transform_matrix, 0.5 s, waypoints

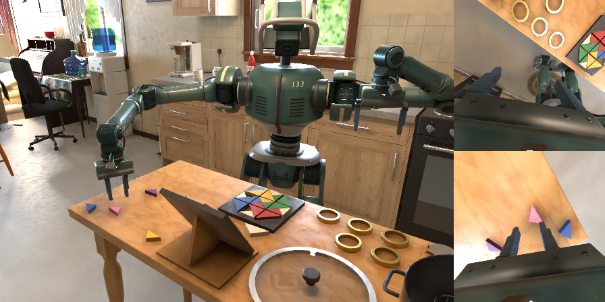R 493 -452 60, 0 1 -100, 71 -71 -1, 40. L 255 318 282, 0 0 -100, 0 -100 0, 110. Base. Camera 1318 194 590, -89 -29 -36, -31 95 -1
right matrix: 0.709 0.706 -0.002 0.493 0.706 -0.709 0.006 -0.452 0.003 -0.006 -1.000 0.060; gripper: 0.040
left matrix: 1.000 0.001 0.001 0.255 0.001 -1.000 -0.001 0.318 0.001 0.001 -1.000 0.282; gripper: 0.110
base: 0.000 0.000 0.000

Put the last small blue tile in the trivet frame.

right matrix: 0.664 0.748 0.005 0.513 0.748 -0.664 0.001 -0.536 0.004 0.003 -1.000 0.051
left matrix: 1.000 0.001 0.001 0.255 0.001 -1.000 0.000 0.319 0.001 0.000 -1.000 0.282
